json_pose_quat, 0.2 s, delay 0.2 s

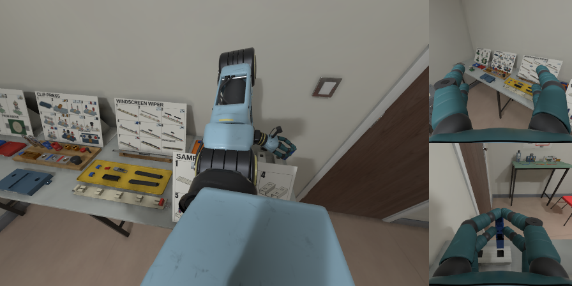R -199 -586 160, -95 -1 -31, -1 100 0, 0, tips 19 -4 130, 19 6 130, -19 11 131, -19 -14 131. L 454 140 517, 62 -78 -7, -78 -62 -6, 112, tips 19 66 131, 19 -66 131, -19 -66 131, -19 66 131. Base. Head -80 44. Camera 65 -82 640, 13 -71 -70, -98 -18 0
{"right": {"position": [-0.199, -0.586, 0.160], "rotation": [0.587, 0.007, -0.810, 0.002], "gripper": 0.000, "thumb": [0.019, -0.004, 0.130], "index": [0.019, 0.006, 0.130], "middle": [-0.019, 0.011, 0.131], "ring": [-0.019, -0.014, 0.131]}, "left": {"position": [0.454, 0.140, 0.517], "rotation": [0.275, 0.650, -0.337, 0.622], "gripper": 0.112, "thumb": [0.019, 0.066, 0.131], "index": [0.019, -0.066, 0.131], "middle": [-0.019, -0.066, 0.131], "ring": [-0.019, 0.066, 0.131]}, "base": [0.000, 0.000, 0.000], "head": [-1.394, 0.769]}

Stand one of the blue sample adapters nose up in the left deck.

{"right": {"position": [-0.208, -0.586, 0.113], "rotation": [0.543, 0.009, -0.840, 0.006], "thumb": [0.019, 0.015, 0.119], "index": [0.019, -0.023, 0.111], "middle": [-0.019, -0.020, 0.112], "ring": [-0.019, 0.017, 0.113]}}
